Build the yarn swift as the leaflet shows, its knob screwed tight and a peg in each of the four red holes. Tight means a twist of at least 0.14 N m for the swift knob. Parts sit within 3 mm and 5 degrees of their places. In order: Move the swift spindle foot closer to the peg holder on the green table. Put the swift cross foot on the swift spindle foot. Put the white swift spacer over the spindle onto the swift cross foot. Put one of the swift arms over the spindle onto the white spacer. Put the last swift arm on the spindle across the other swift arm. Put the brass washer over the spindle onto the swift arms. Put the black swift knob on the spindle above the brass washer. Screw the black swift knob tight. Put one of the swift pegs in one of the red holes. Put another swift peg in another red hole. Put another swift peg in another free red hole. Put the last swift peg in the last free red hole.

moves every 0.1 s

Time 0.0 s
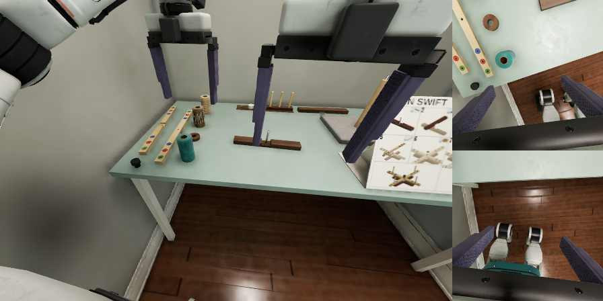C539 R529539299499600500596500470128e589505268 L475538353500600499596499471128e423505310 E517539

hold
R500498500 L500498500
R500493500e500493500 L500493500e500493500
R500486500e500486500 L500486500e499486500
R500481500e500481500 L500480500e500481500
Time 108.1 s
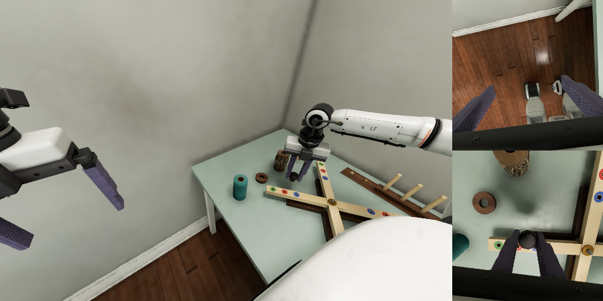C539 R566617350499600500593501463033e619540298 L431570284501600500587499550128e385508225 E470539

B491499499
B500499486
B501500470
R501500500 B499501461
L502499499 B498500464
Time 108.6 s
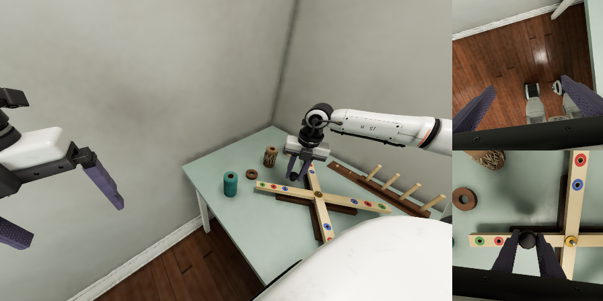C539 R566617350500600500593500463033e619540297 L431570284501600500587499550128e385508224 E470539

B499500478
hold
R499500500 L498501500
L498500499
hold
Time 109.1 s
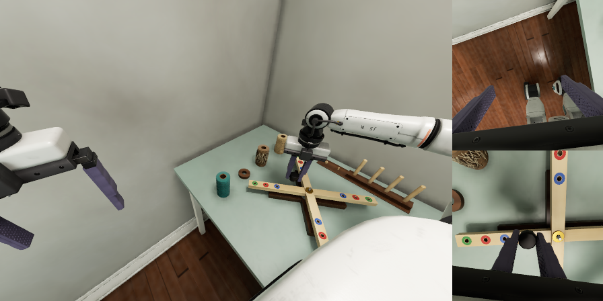C539 R566617350500600500593500463033e619540298 L431570284501600500587499550128e385508225 E470539

hold
hold
R500498500
R500489500
R502480499500499500500
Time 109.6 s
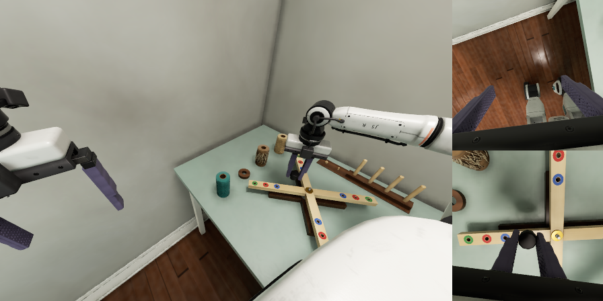C539 R566614350500600500593501463033e619539297 L431570284501600500587499550128e385508224 E470539

R514484494500497500500
R528494488500496500500
R536504484500495500500
R536511483499495500500
R523515489499497500500
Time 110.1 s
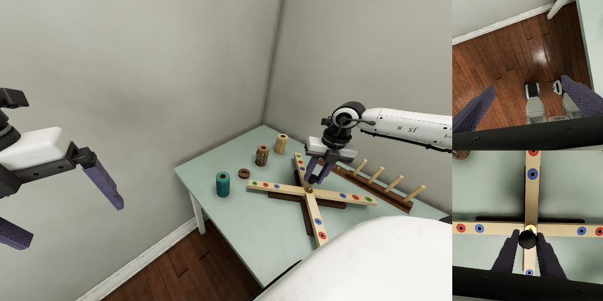C539 R582614343499600500596501471033e626535284 L431570284501600500587499550128e385508224 E470539

R508516496
R501510500
hold
R500500500
hold
hold
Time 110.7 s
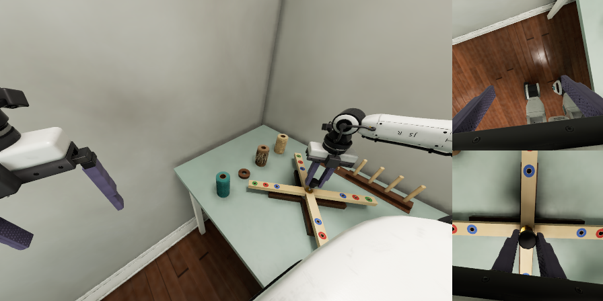C539 R583617343500600500596500471033e626534283 L431570284501600500587499550128e385508224 E470539

R499502500
R499504500
R500506500
R500506500
R500505499
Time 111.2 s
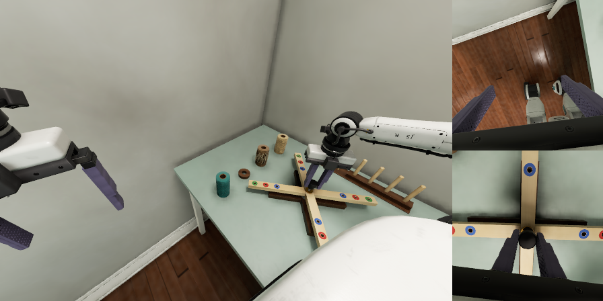C539 R582620343500600500596500471033e626534284 L431570284501600500587499550128e385508224 E470539

R500505499
R500505500
R500505500
hold
R500500500
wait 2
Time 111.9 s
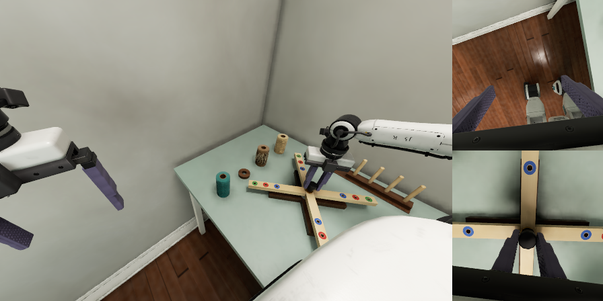C539 R582622342500600500596500471033e626534284 L431570284501600500587499550128e385508224 E470539

hold
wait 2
R500500500500522500500
R500500500500544500500
R500500500500551500500
R500500500500552500500
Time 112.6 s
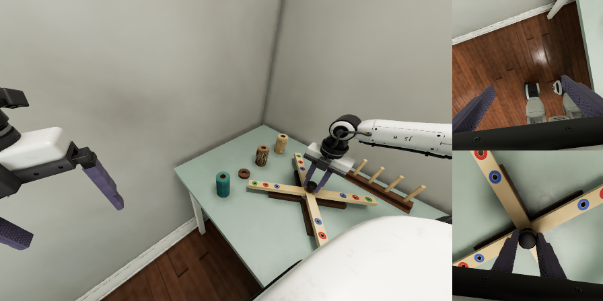C539 R583622342500600500560500420033e626534284 L431570284501600500587499550128e385508224 E470539

R500500500500552500500
R500500500500552500500
R500500500500552500500e500503500
R500500500500552500500e500504500
R500501500500552500500
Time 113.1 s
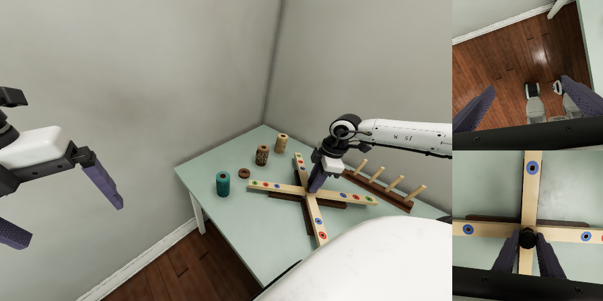C539 R583622342500600500465500406033e626534284 L431570284501600500587499550128e385508224 E470539

R500501501500552500500
R500501500500552500500
R500502500500552500500
R500502500500552500500
R500501500500552500500
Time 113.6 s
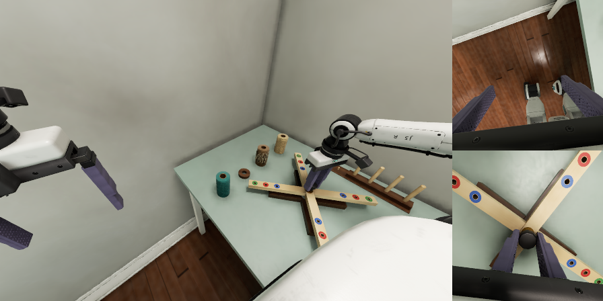C539 R583622342500600500402500480033e626533285 L431570284501600500587499550128e385508224 E470539

R500501501500552500500e501503499
R500501501500552500500
R500501500500552500500
R500501500500552500500
R501501501500552500500
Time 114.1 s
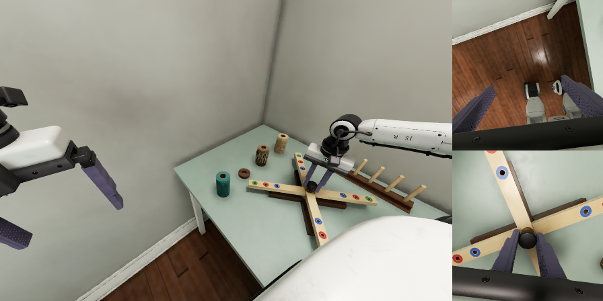C539 R582622342500600500430500572033e626533284 L431570284501600500587499550128e385508224 E470539

R501501501500552500500
R501501501500552500500
R501501501501552500500e501503499
R501501501501552500500
R501501501500548500500
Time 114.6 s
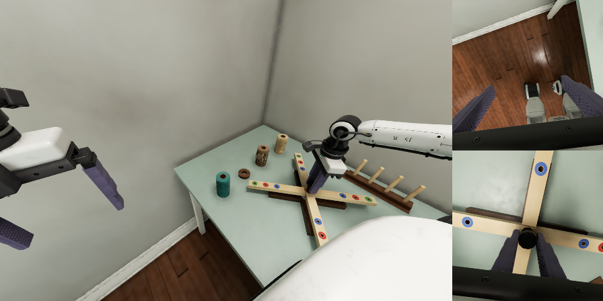C539 R582622342500600500522500598033e626534284 L431570284501600500587499550128e385508225 E470539

R501501500500530500500
hold
hold
R501501500500500500500
R501501500500501500514
R501501500500501500512
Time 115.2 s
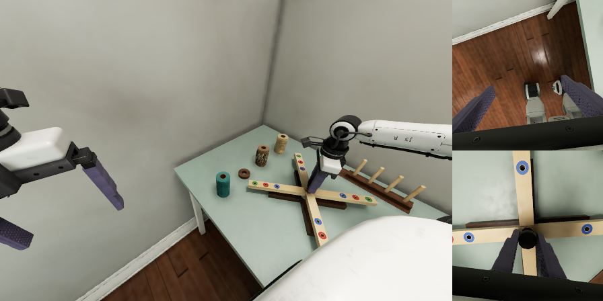C539 R582622342500600500539500592033e626534284 L431570284501600500587499550128e385508224 E470539

hold
hold
R499500500500496500500
R499500500500476500500
R499500500500456500500
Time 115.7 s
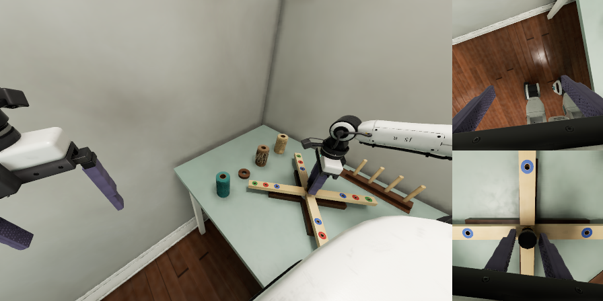C539 R582622342500600500524500597045e626534284 L431570284501600500587499550128e385508224 E470539

R500500501500448500500
R500500501500446500500
R500500500500445500500e501502499
R500500499500446500500e501503498
R500499500501446500500
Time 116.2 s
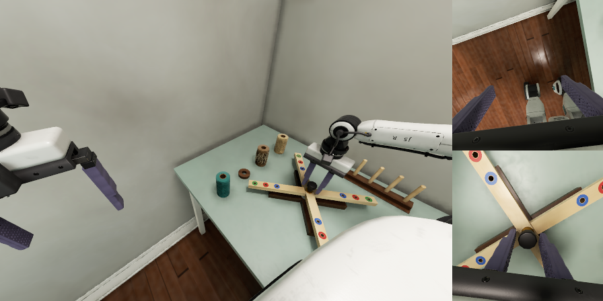C539 R583622342500600500429500571045e626534284 L431570284501600500587499550128e385508224 E470539

R500500500500446500500
R499500500500446500500
R499500500500446500500
R500500500500446500500
R500500500500446500500
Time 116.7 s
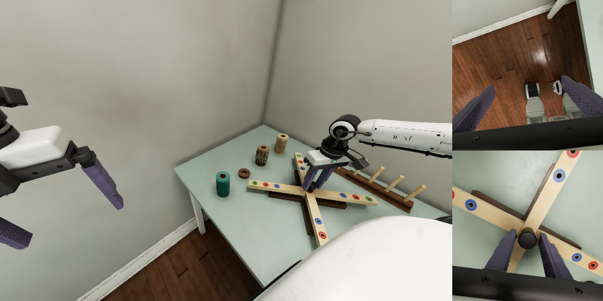C539 R583622342501600500403501474045e626533285 L431570284501600500587499550128e385508224 E470539

R500500500500446500500
R501500500500445500500e501503499
R501500500500445500500
R500500500500446500500
R500500500499446500500
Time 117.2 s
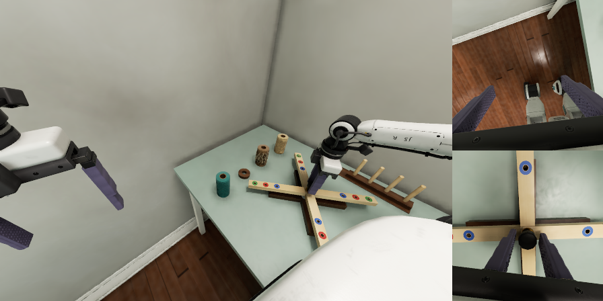C539 R583622342500600501475501403045e626534284 L431570284501600500587499550128e385508224 E470539

R499500501499446500500
R500501500500446500500
R500500500500446500500
R500500500500446500500e501503499
R500501500500446500500
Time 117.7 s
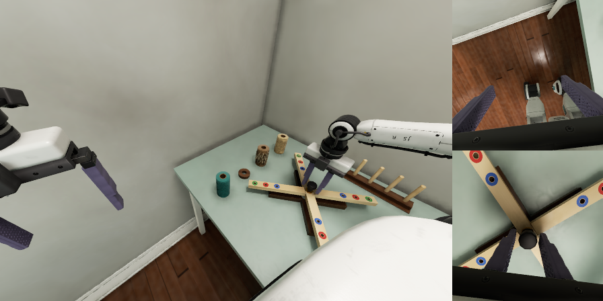C539 R583622343500600500571500430045e626534285 L431570284501600500587499550128e385508224 E470539

R500500500500446500500
R501500500500450500500
R500500500500469500500
hold
R500500500
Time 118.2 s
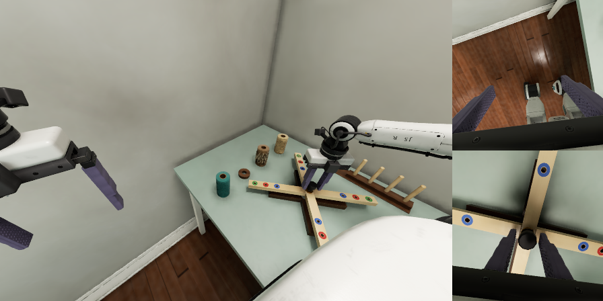C539 R582622343500600500600500491045e626534284 L431570284501600500587499550128e385508224 E470539

R500500500500500500460
R500500500500500500460
R500500500500500500460
hold
R500500500500500500467
hold
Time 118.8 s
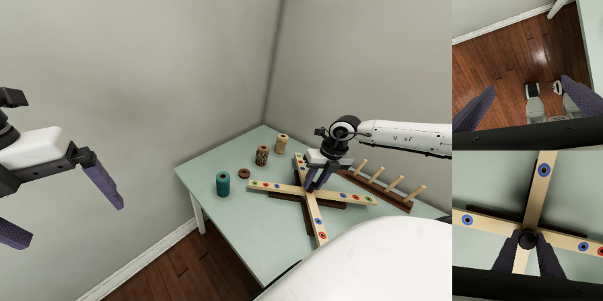C539 R582622343500600500600500492033e626534284 L431570284501600500587499550128e385508224 E470539

R500500500500504500500
R500500500500522500500
R500500500500540500500
R500500500500548500500
R500500499500550500500
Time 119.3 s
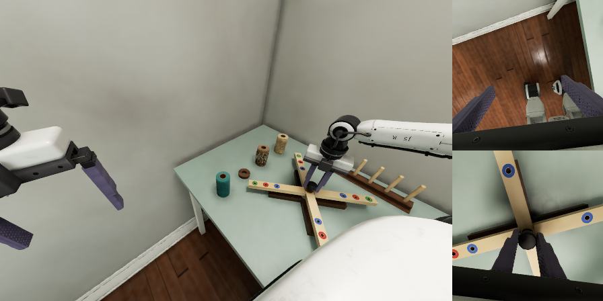C539 R583622343500600500576500436033e626533285 L431570284501600500587499550128e385508224 E470539

R500500499500550500500e501503499
R500499499500550500500
R500499500500550500500
R500499500500551500500
R499499500500551500500
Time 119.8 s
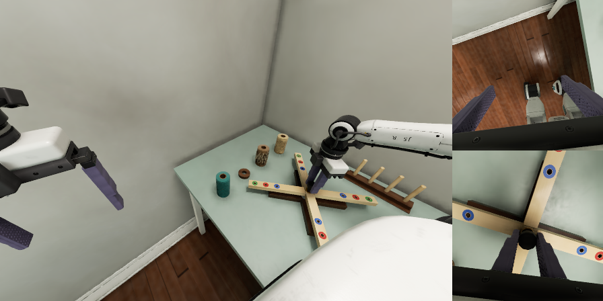C539 R583622342500600500490500401033e626534285 L431570284501600500587499550128e385508224 E470539

R499499501500550500500
R499499501500550501500
R500499500500550500500e501502499
R500499500501550500500e501503498
R500499500501550500500
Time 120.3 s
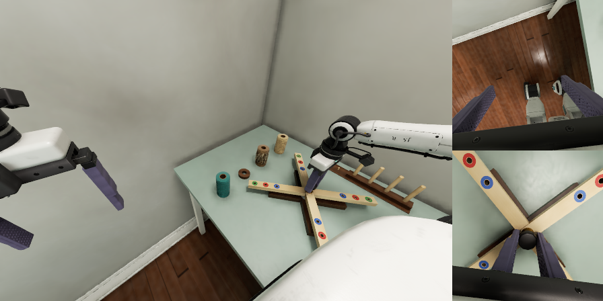C539 R583623342500600500412500452033e626535285 L431570284501600500587499550128e385508224 E470539

R500499501500550500500
R500499501500550500500
R500499500501550500500
R501499499501550500500
R500499500500551500500
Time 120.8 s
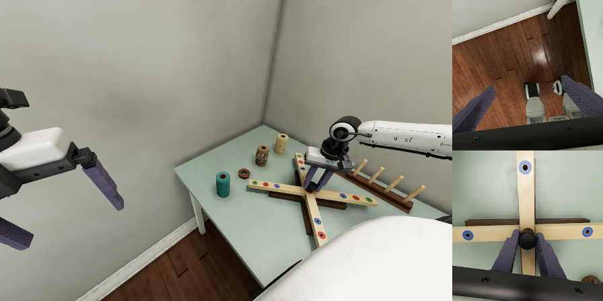C539 R583623342500600500411500545033e626534284 L431570284501600500587499550128e385508224 E470539

R500499501500551500500
R500499501500550500500e500503500
R500499500500550500500e501504499
R500499500500550500500
R500499500500550500500
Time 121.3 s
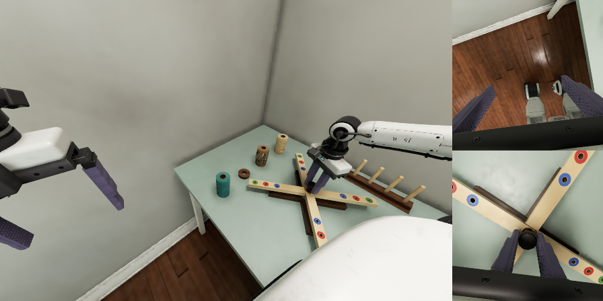C539 R582623342500600500487500599033e626535284 L431571284501600500587499550128e385508224 E470539

R500499500500550500500
R500499500500547500500
R500499500500529500500
hold
R500499500500501500500
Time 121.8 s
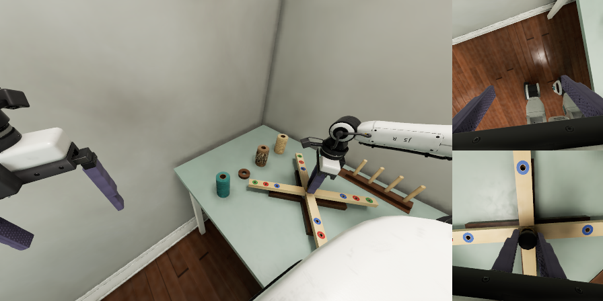C539 R582623342500600500540500592033e626534284 L431571284501600500587499550128e385508224 E470539

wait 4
R500498499
hold
hold
R500498500500500500515
R500498500500500500512
hold
hold
hold
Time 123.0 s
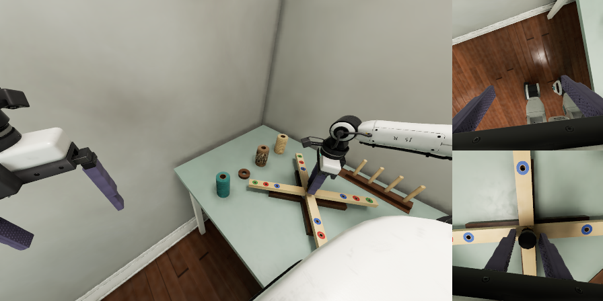C539 R582622342500600500540500592045e626534284 L431571284501600500587499550128e385508224 E470539

hold
R500501500500496500500
R500500499500477500500
R500500499500457500500
R500500500500448500500e500503500
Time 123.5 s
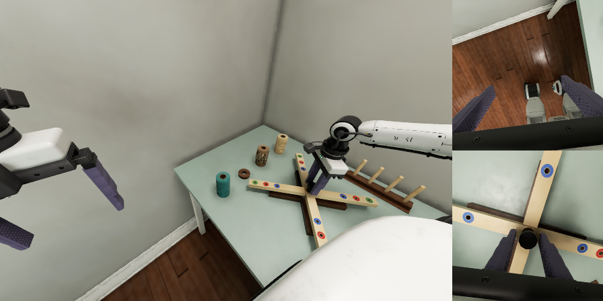C539 R582622342500600500496500600045e626533284 L431571284501600500587499550128e385508224 E470539

R500500500500446500500
R499500500500445500500
R500500500500445500500
R500500501500446500500
R500500501500446500500
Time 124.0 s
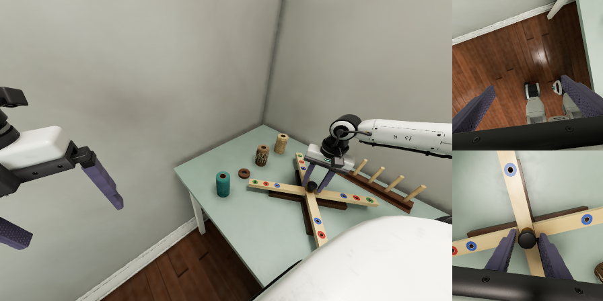C539 R583622342500600499411500546045e626533284 L431570284501600500587499550128e385508224 E470539

R500500500501446500500
R500500499501446500500e501502498
R501500499500446500500
R500500501500446500500
R500501500500446500500
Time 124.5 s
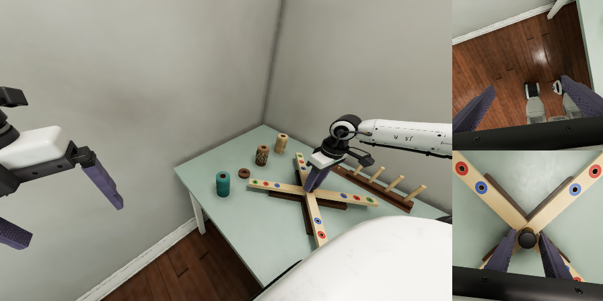C539 R583622342500600500415500447045e626534284 L431570284501600500587499550128e385508224 E470539

R500501500500446500500
R500500500500446500500
R500500500500446500500
R500500500500446500500e500503501
R500499501500446500500e500504501
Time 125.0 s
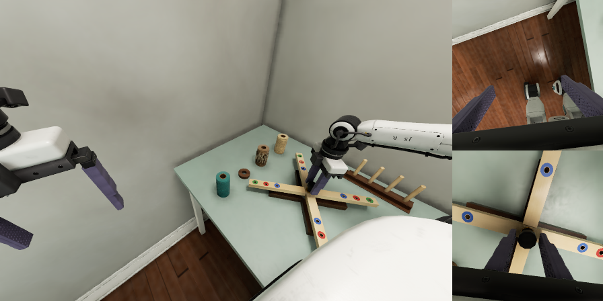C539 R583622343500600500504500400045e626534284 L431570284501600500587499550128e385508224 E470539

R500499501500445500500
R500500500500446500500
R500500500500446500500
R500500500500446500500
R500501499500446499500
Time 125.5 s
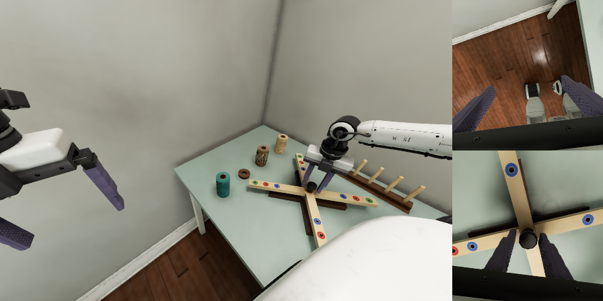C539 R583623343500600500588501453045e626534285 L431571284501600500587499550128e385508224 E470539

R500500500500450499500
R500500500500469500500
hold
R500500500500499500500
R500500500500500500460
R500500500500500500460
